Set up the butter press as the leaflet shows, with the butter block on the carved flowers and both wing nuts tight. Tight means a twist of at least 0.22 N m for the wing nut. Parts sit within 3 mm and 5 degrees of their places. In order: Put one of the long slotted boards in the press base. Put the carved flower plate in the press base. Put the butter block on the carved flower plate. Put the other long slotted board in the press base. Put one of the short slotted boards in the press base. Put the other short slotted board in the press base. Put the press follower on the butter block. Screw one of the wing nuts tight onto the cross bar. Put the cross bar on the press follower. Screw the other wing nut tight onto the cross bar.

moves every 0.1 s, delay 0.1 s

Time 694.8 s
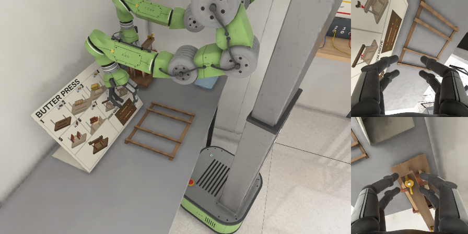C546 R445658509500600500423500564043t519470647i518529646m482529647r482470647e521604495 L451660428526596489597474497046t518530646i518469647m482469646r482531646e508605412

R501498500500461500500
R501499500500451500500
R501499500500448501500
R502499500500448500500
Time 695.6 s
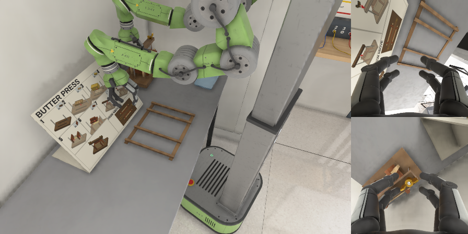C546 R445658508500600500426500433043t519470647i518529646m482529647r482470646e521603495 L451660428526596489597474497046t518530646i518469647m482469646r482531646e508605412

R501499501500448500500
R502499501500448500500
R502499500500448500500
R502499500500448500500
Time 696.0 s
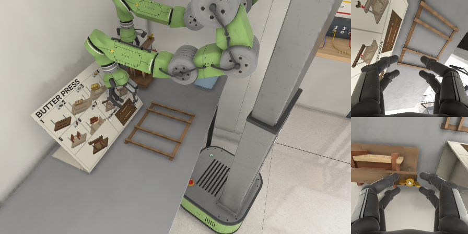C546 R445658508500600500493500400043t519470647i518529646m482529647r482470646e522602495 L451660428526596489597474497046t518530646i518469647m482469646r482531646e508605412

R501499500500448500500
R501499500500448500500
R502499500500448500500
R502499500500448500500
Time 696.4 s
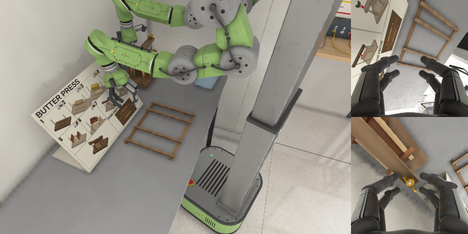C546 R445658507501600500564500423043t519470647i518529646m482529647r482470646e521600495 L451660428526596489597474497046t518530646i518469647m482469646r482531646e508605412

R502499500500448500500
R502499500500459500500
R501499500500480500500
hold
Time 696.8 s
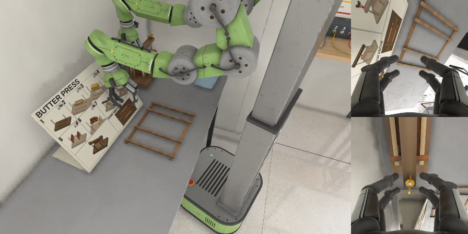C546 R445658507501600500595499469043t519470647i518529646m482529647r482470646e521599495 L451660428526596489597474497046t518530646i518469647m482469646r482531646e508605412

hold
R502499500500500501500
hold
hold
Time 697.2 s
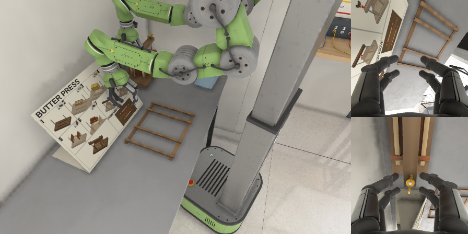C546 R445658507500600500595500470043t519470647i518529646m482529647r482470646e522599495 L451660428526596489597474497046t518530646i518469647m482469646r482531646e508605412

hold
Rt500506500i500496500m500495500r500505500
hold
Rt500506500i500496500m500495500r500505500
Rt500506500i500496500m500494500r500505500
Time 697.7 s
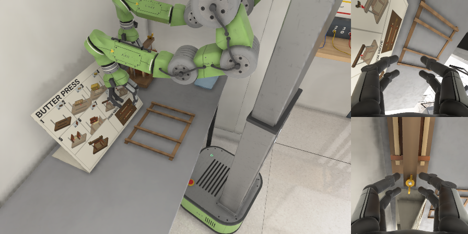C546 R445658507500600500595500470035t519476647i518526646m482525647r482474646e522599495 L451660428526596489597474497046t518530646i518469647m482469646r482531646e508605412

Rt500506500i500496500m500495500r500505500
Rt500506500i500496500m500494500r500505500
Rt500506500i500496500m500494500r500505500
Rt500506500i500496500m500494500r500505500
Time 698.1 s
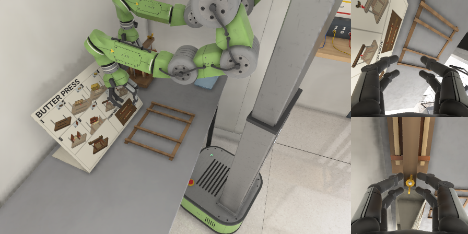C546 R445658507500600500595500470023t519483647i518522646m482519647r482480646e522599495 L451660428526596489597474497046t518530646i518469647m482469646r482531646e508605412

Rt500506500i500496500m500494500r500505500
Rt500506500i500496500m500494500r500505500
Rt500506500i500496500m500494500r500505500
Rt500506499i500496500m500494499r500505500
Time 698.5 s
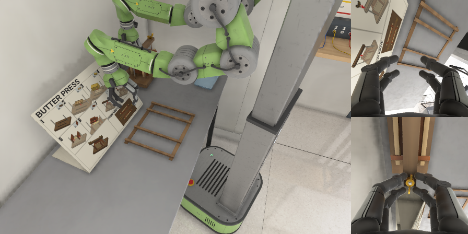C546 R445658507500600500595500469011t519490647i518517646m482512647r482485646e522599495 L451660428526596489597474497046t518530646i518469647m482469646r482531646e508605412

Ri500496500m500494499r500505500
Rt500503500i500496500m500495500r500505500
R502500501500504500500i500496500m500496500r500505500
R502501501500512500500t500499500i500498500m500501500r500500499
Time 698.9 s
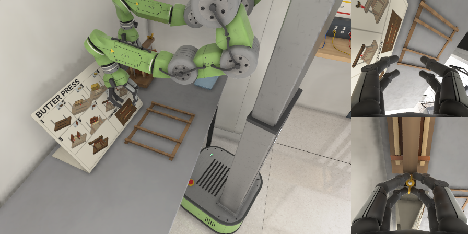C546 R445658507500600500595500469003t519495647i518513647m482508647r482490647e522599495 L451660428526596489597474497046t518530646i518469647m482469646r482531646e508605412

R502502500500523500500t500511494i500484493m500482491r500517492
R502501500500535500500t500523485i500469481m500466477r500532479
R502500501500542500500t500531478i500460471m500456465r500541469
R502500500500545500500i500462472m500458466
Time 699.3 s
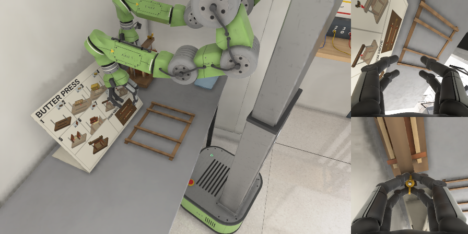C546 R445658507500600500576500435000t519496646i518510645m482506646r482493645e522600495 L451660428526596489597474497046t518530646i518469647m482469646r482531646e508605412

R502499500500535500500i500462473r500539471
R502499500500518500500
hold
hold
